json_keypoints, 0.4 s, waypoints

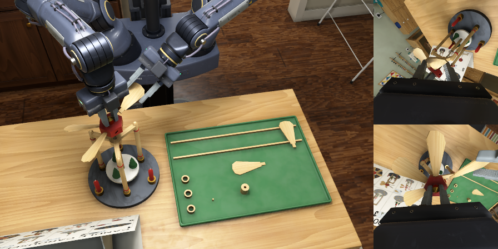R 559 -165 297, 1 1 -100, -50 87 0, 17. L 464 -93 278, 33 -75 -57, 49 65 -57, 45. Base. Camera 1182 -77 1082, -59 10 -80, 16 99 1
{"right": {"points": [557.6, -166.0, 416.8, 567.8, -181.0, 296.8, 549.5, -149.0, 296.9]}, "left": {"points": [424.2, -3.2, 346.4, 480.0, -72.2, 259.3, 448.0, -114.6, 296.6]}, "base": [0.0, 0.0, 0.000]}

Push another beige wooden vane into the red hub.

{"right": {"points": [558.0, -165.9, 416.3, 563.9, -173.7, 296.3, 554.0, -156.4, 296.4]}, "left": {"points": [431.9, -5.7, 347.0, 484.2, -78.2, 262.4, 457.5, -114.1, 294.5]}}
